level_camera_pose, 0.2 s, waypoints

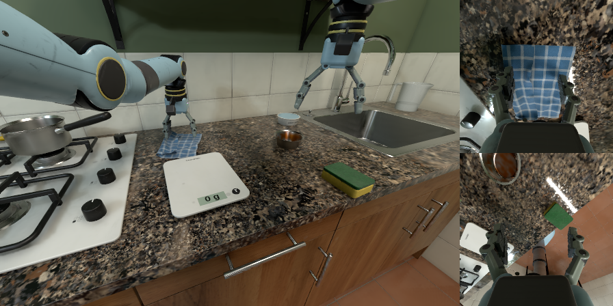R 228 119 430, 0 100 0, 91 0 -41, 104. L -179 266 625, -3 99 10, 100 3 2, 79. Head 24 29. Camera 289, 0 48 88, 100 0 0
R557530358500600500591500459104 L455567406497599510600503502079 E500500

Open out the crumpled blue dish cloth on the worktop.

R557530357 L458559402499599510600501500079
